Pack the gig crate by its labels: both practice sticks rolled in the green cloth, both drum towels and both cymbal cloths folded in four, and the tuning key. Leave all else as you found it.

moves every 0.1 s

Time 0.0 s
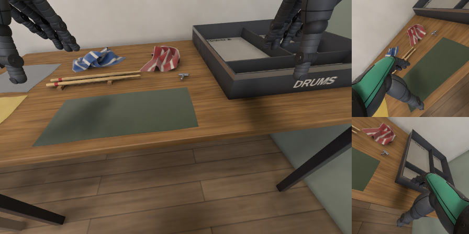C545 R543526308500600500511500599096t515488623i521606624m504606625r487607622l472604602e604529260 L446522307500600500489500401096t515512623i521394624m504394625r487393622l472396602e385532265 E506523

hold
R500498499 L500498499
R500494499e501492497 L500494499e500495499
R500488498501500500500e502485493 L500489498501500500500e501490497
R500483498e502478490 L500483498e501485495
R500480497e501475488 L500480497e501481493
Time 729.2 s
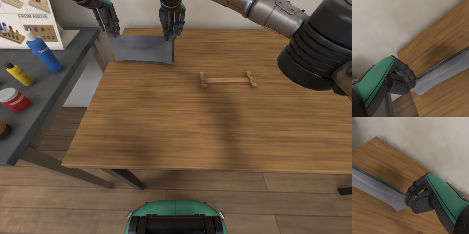C556 R492567383493600503511498599000t516540623i520555625m504554625r487550622l472552609e553527295 L442567388508600500489501401000t516459623i522445625m504444625r488450622l472448610e405520284 E500543

hold
hold
hold
hold
hold
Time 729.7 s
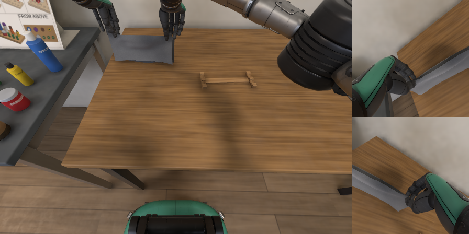C556 R492567383493600503511498599000t516540623i520555625m504554625r487550622l472552609e553527295 L442567388508600500489501401000t516459623i522445625m504444625r488450622l472448610e405520284 E500543

hold
hold
hold
hold
hold
hold
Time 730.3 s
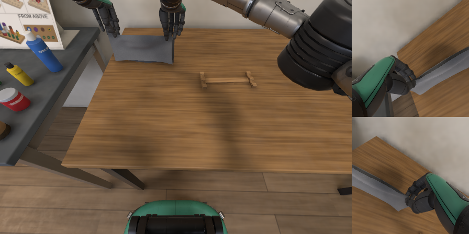C556 R492567383493600503511498599000t516540623i520555625m504554625r487550622l472552609e553527295 L442567388508600500489501401000t516459623i522445625m504444625r488450622l472448610e405520284 E500543

R500493496e503493500 L500493497
R500486493499500500500 L499486494
R500484490 L499482489
R499488486498500500500 L500486486499500500500
R499492482498499500500 L500491481498500500500
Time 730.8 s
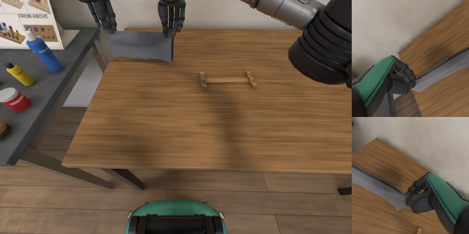C556 R491562379492600502511499599000t516540623i520555625m504554625r487550622l472552609e555524295 L442561384508600500490501401000t516459623i522445625m504444625r488450622l472448610e402517282 E500543

R500494478497499500500 L501493478498500500500e486492488
R501496471497500500500 L500495470497501500500e481493483
R501496465496500500500 L500495465497501500500e479494480
R501496460496500501500 L500495460496500500500e478496478
R501497458496499501500 L500496459496500501500e480497479
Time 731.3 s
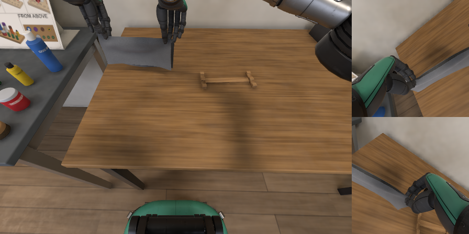C556 R491559362491600497510504599000t516539623i520555625m504554625r487550622l472552609e565523294 L442558367507600495489496401000t516459623i522445625m504444625r488450622l472448610e393514273 E500543

R501499459496499500500 L501498460496501501500e481499479
R501500463496500500500 L501499462496501500500t501482492
R500500465496500500500 L500499465495500500500
R499501467495500500500e509499498 L500500467495500500500
R499500468495499500500e508497498 L501500468496501500500
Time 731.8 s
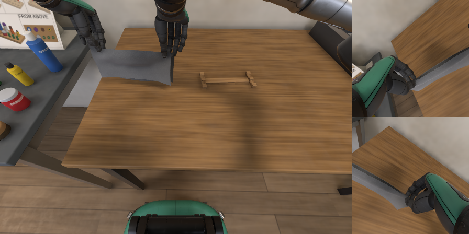C556 R491560343491599491510510599000t516539623i520555625m504554624r487550622l472552609e572523293 L442558349507599489489490401000t516459623i522445625m504444625r488450622l472448610e384515264 E500543

R499500469496499500500 L500501469496501500500
R499500469496500500500 L499501470496500501500
R499500469496500500500 L500501470496500501500
R500503470496500500500 L500502470496500500500
R500504472496499500500 L501502471496501500500e493501485
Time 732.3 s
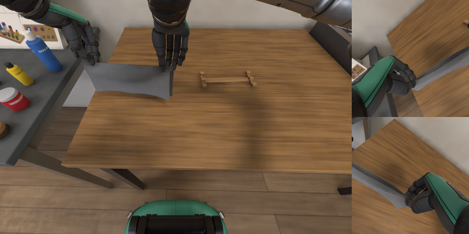C556 R491560329491599485509515598000t516539623i520555625m504554624r487550622l472552609e576523292 L442559335506598484488485402000t516459623i522445625m504444625r488450622l472448610e379517255 E500543

R500504473496499501500 L500503472495501500500
R501503475496500501500e505500499 L501502475496501501500
R501502483497500500500 L500502484497500501500i498512496
hold
hold
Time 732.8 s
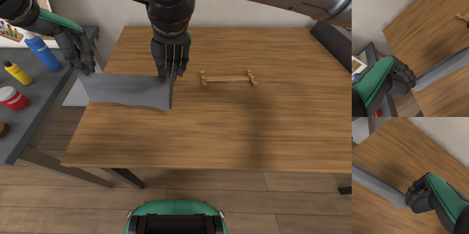C556 R491561319490598481509520598000t516539623i520555625m504554624r487550622l472552609e577523291 L442559324505598479488479403000t516459623i521445626m504445625r488450622l472448610e377517250 E500543

L500500500i499512495m500506498r500501500
R500500500
Lt501481492
Ll500501500
hold
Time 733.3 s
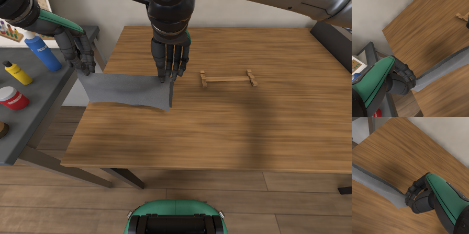C556 R491561319491598480509521597000t516539623i520555625m504554624r487550622l472552609e577523291 L442559324505598478488479403000t516459623i521445626m504445625r488450622l472449610e377517251 E500543

Li499513495
hold
hold
hold
hold
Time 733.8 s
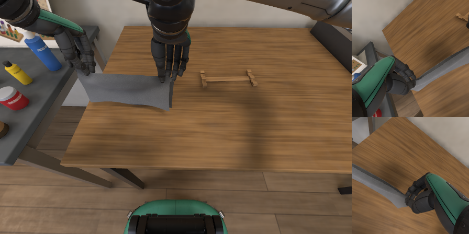C556 R491561319491598480509521597000t516539623i520555625m504554624r487550622l472552609e577523291 L442559324505598478488479403000t516459623i522446626m504445625r488450622l472449610e377517251 E500543

Lr500501500
hold
hold
hold
hold
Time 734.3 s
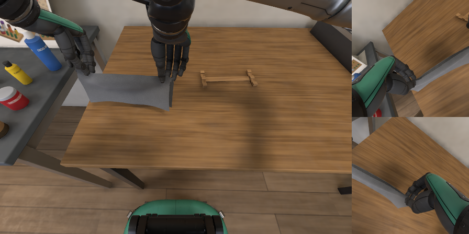C556 R491561319491598480509521597000t516539623i520555625m504554624r487550622l472552609e577523291 L442559324505598478488479403000t516459623i522446626m504445625r488451622l472449610e377517251 E500543

hold
hold
hold
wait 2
R500506500499500500500 L500503500
R501513500 L500508501499500500500
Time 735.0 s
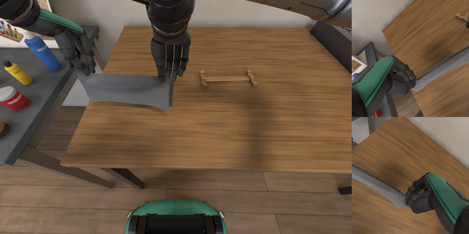C556 R491561319491598480509521597000t516539623i520555625m504554624r487550622l472552609e577523291 L442560324505598479488479403000t516459623i522446626m504445625r488451622l472449610e377517251 E500543

R501517501498500500500 L500512501498500500500
R501517502497500501500 L501513502496500500500
R501518507494500501500 L501515507494501500500
R502519512492499501500 L501517512492501501500
R501515516492499501500 L501515515492501501500e511494520
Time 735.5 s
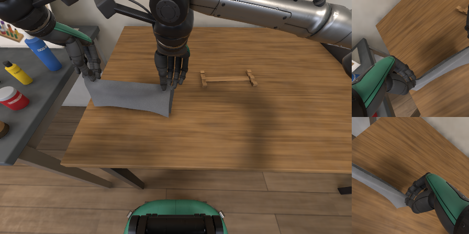C556 R492570321490596472508529596000t516539623i520555625m504554624r487550622l472552609e578528292 L442567327504595470487471405000t516459623i522446626m504445625r488451622l472449610e379518255 E500543

R502510516493500501500 L502512515494500501500
R502506515495500501500 L502508515496500500500
R502507513496500500500 L502509514496500501500
R501508514496499500500 L501510515496501501500
R501510514495499500500 L501513514495501501500
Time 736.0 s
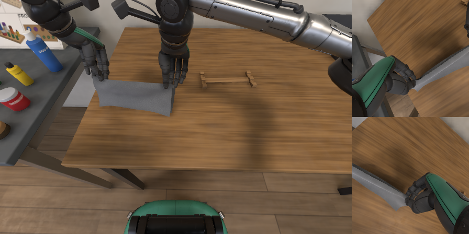C556 R492576329489592463507538592000t516539623i520555625m504554624r487550622l472552609e575531292 L443573334503592461487462408000t516459623i522446626m504445625r488451622l472449610e384517265 E500543

R502513513495500501500 L501515513495500500500
R502513512496500501500 L501514512495500500500
R502512512496500501500 L501513512496500500500
R501511512495500500500 L501511512496500501500
R501510512495500500500 L501510512496500501500
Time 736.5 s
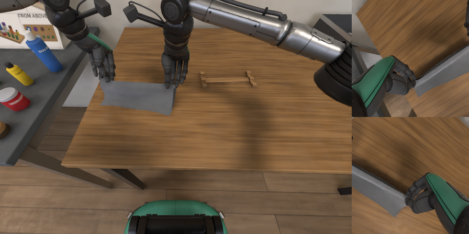C556 R493582335488588455506546589000t516539623i520555625m504554624r487550622l472552609e572535293 L444580340502588453487454412000t516459623i522446626m504445625r488451622l472449610e390519272 E500543

R501509512495500501500 L501510511495501501500
R502508512496500501500 L501510511495501500500
R502508511496499501500 L501510511496500500500e515501514
R501508510496499500500 L500510511496500501500
R501508509495500500500 L500510509496500501500
